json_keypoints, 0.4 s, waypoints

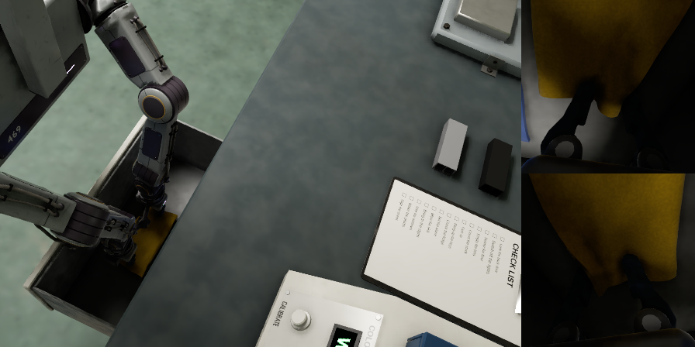R 231 -78 21, 0 0 -100, 100 0 0, 31. L 232 80 22, 0 0 -100, -100 1 0, 27. Base. Camera 555 -378 1303, -6 48 -87, 91 39 15
{"right": {"points": [231.4, -77.8, 141.4, 205.5, -77.6, 21.5, 256.2, -77.8, 21.2]}, "left": {"points": [232.3, 80.3, 142.0, 208.8, 80.5, 22.0, 255.9, 80.2, 22.0]}, "base": [0.0, 0.0, 0.000]}

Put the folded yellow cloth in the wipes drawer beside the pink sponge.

{"right": {"points": [227.3, -78.8, 147.4, 190.5, -78.9, 27.5, 263.0, -78.8, 27.2]}, "left": {"points": [227.5, 80.6, 148.0, 191.2, 80.9, 28.1, 263.2, 80.6, 27.9]}, "base": [0.1, 0.1, 0.000]}
